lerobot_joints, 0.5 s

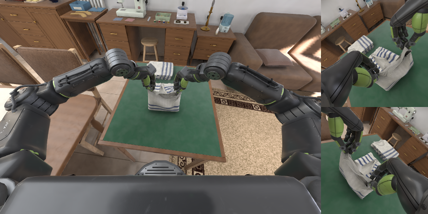R joints 67 45 -63 118 61 -72 50, 467 -69 922, -8 18 -98, 93 37 0, 0, tips 16 41 123, 21 56 125, 4 56 125, -12 52 121, -27 54 110. L joints 72 37 -68 114 59 -75 55, 475 61 924, -8 -19 -98, -93 37 0, 0, tips 16 -43 123, 21 -56 125, 5 -54 125, -13 -51 122, -27 -52 109. Torso joints 352. Base. Head 0 55. Camera 95 23 1312, 57 -2 -82, 0 -100 2
{"right_j1.pos": 67.3, "right_j2.pos": 44.7, "right_j3.pos": -62.9, "right_j4.pos": 117.7, "right_j5.pos": 60.9, "right_j6.pos": -72.5, "right_j7.pos": 50.3, "right_grip.pos": 0, "right_thumb_x.pos": 16.0, "right_thumb_y.pos": 40.7, "right_thumb_z.pos": 122.9, "right_index_x.pos": 21.3, "right_index_y.pos": 55.8, "right_index_z.pos": 124.8, "right_middle_x.pos": 3.8, "right_middle_y.pos": 55.9, "right_middle_z.pos": 124.6, "right_ring_x.pos": -12.4, "right_ring_y.pos": 51.5, "right_ring_z.pos": 121.5, "right_little_x.pos": -27.5, "right_little_y.pos": 53.7, "right_little_z.pos": 109.5, "left_j1.pos": 72.3, "left_j2.pos": 36.9, "left_j3.pos": -67.9, "left_j4.pos": 113.9, "left_j5.pos": 58.8, "left_j6.pos": -75.1, "left_j7.pos": 54.5, "left_grip.pos": 0, "left_thumb_x.pos": 16.3, "left_thumb_y.pos": -42.9, "left_thumb_z.pos": 122.8, "left_index_x.pos": 21.4, "left_index_y.pos": -56.3, "left_index_z.pos": 125.3, "left_middle_x.pos": 4.5, "left_middle_y.pos": -54.4, "left_middle_z.pos": 125.1, "left_ring_x.pos": -12.5, "left_ring_y.pos": -50.7, "left_ring_z.pos": 121.6, "left_little_x.pos": -27.5, "left_little_y.pos": -52.2, "left_little_z.pos": 109.5, "t1.pos": 352.0, "forward.pos": 0.0, "left.pos": 0.0, "turn_left.pos": 0.0, "pan.pos": -0.1, "tilt.pos": 55.0}

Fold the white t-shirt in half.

{"right_j1.pos": 67.7, "right_j2.pos": 43.1, "right_j3.pos": -62.9, "right_j4.pos": 112.4, "right_j5.pos": 61.7, "right_j6.pos": -71.1, "right_j7.pos": 46.7, "right_grip.pos": 0, "right_thumb_x.pos": 16.2, "right_thumb_y.pos": 47.2, "right_thumb_z.pos": 120.4, "right_index_x.pos": 20.9, "right_index_y.pos": 51.1, "right_index_z.pos": 123.1, "right_middle_x.pos": 4.1, "right_middle_y.pos": 53.8, "right_middle_z.pos": 123.7, "right_ring_x.pos": -12.4, "right_ring_y.pos": 51.4, "right_ring_z.pos": 121.5, "right_little_x.pos": -27.3, "right_little_y.pos": 54.0, "right_little_z.pos": 109.5, "left_j1.pos": 72.4, "left_j2.pos": 35.6, "left_j3.pos": -67.9, "left_j4.pos": 108.7, "left_j5.pos": 59.3, "left_j6.pos": -73.2, "left_j7.pos": 50.9, "left_grip.pos": 0, "left_thumb_x.pos": 16.0, "left_thumb_y.pos": -49.4, "left_thumb_z.pos": 120.4, "left_index_x.pos": 20.9, "left_index_y.pos": -50.4, "left_index_z.pos": 123.2, "left_middle_x.pos": 4.7, "left_middle_y.pos": -52.1, "left_middle_z.pos": 123.6, "left_ring_x.pos": -12.5, "left_ring_y.pos": -51.1, "left_ring_z.pos": 121.9, "left_little_x.pos": -27.4, "left_little_y.pos": -52.1, "left_little_z.pos": 109.5, "t1.pos": 352.0, "forward.pos": -0.2, "left.pos": 0.0, "turn_left.pos": 0.0, "pan.pos": -0.2, "tilt.pos": 55.0}
